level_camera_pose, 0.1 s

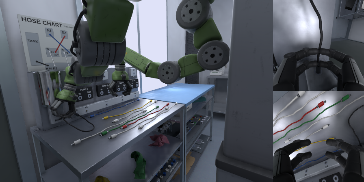R -105 166 782, -8 99 6, -93 -5 -37, 36, tips 19 -26 131, 18 26 131, -18 26 131, -18 -26 131. L -405 246 672, -28 91 -30, -59 -41 -70, 0, tips 18 9 131, 18 -7 130, -18 -9 130, -18 8 130. Base. Camera 1163, -1 18 98, 100 5 0
R474542445492599506407495463036t500500500i500500500m500500500r500500500 L399561418472591470441459430000t500500500i500500500m500500500r500500500 B500500500

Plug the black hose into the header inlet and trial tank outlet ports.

R474542446492599506407495463036 L398561419472591470441460430001t500493494i500511492m500512492r500489493
